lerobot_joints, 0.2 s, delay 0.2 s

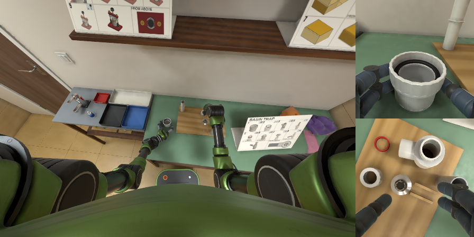R joints -1 -3 104 2 -61 152, 519 -249 948, 5 -26 -96, -92 -38 5, 62, tips 0 -41 145, 12 39 146, -12 39 146. L joints -4 1 45 111 -56 -38, 538 79 827, 94 -25 -24, -25 -97 0, 53, tips 0 36 144, 12 -36 146, -12 -32 146. Torso joints 778. Base. Camera 96 -1 1764, 46 -1 -89, -2 -100 0
{"right_j1.pos": -0.6, "right_j2.pos": -3.2, "right_j3.pos": 103.5, "right_j4.pos": 2.4, "right_j5.pos": -60.9, "right_j6.pos": 152.0, "right_grip.pos": 50, "right_thumb_x.pos": 0.0, "right_thumb_y.pos": -40.5, "right_thumb_z.pos": 145.4, "right_index_x.pos": 11.5, "right_index_y.pos": 39.0, "right_index_z.pos": 146.4, "right_middle_x.pos": -11.5, "right_middle_y.pos": 39.1, "right_middle_z.pos": 146.4, "left_j1.pos": -3.9, "left_j2.pos": 1.2, "left_j3.pos": 44.6, "left_j4.pos": 111.0, "left_j5.pos": -55.6, "left_j6.pos": -38.3, "left_grip.pos": 42, "left_thumb_x.pos": 0.0, "left_thumb_y.pos": 36.3, "left_thumb_z.pos": 144.5, "left_index_x.pos": 11.5, "left_index_y.pos": -36.0, "left_index_z.pos": 146.5, "left_middle_x.pos": -11.5, "left_middle_y.pos": -31.9, "left_middle_z.pos": 146.4, "t1.pos": 777.7, "forward.pos": 0.0, "left.pos": 0.0, "turn_left.pos": 0.0}

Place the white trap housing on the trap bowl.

{"right_j1.pos": 5.7, "right_j2.pos": -3.2, "right_j3.pos": 104.5, "right_j4.pos": -8.9, "right_j5.pos": -58.9, "right_j6.pos": 165.8, "right_grip.pos": 50, "right_thumb_x.pos": 0.0, "right_thumb_y.pos": -40.6, "right_thumb_z.pos": 145.4, "right_index_x.pos": 11.5, "right_index_y.pos": 39.9, "right_index_z.pos": 146.3, "right_middle_x.pos": -11.5, "right_middle_y.pos": 40.1, "right_middle_z.pos": 146.3, "left_j1.pos": -3.9, "left_j2.pos": 1.2, "left_j3.pos": 44.7, "left_j4.pos": 111.0, "left_j5.pos": -55.5, "left_j6.pos": -38.2, "left_grip.pos": 31, "left_thumb_x.pos": 0.0, "left_thumb_y.pos": 11.8, "left_thumb_z.pos": 138.2, "left_index_x.pos": 11.5, "left_index_y.pos": -14.4, "left_index_z.pos": 142.3, "left_middle_x.pos": -11.5, "left_middle_y.pos": -11.1, "left_middle_z.pos": 140.5, "t1.pos": 777.7, "forward.pos": 0.0, "left.pos": 0.1, "turn_left.pos": 0.0}
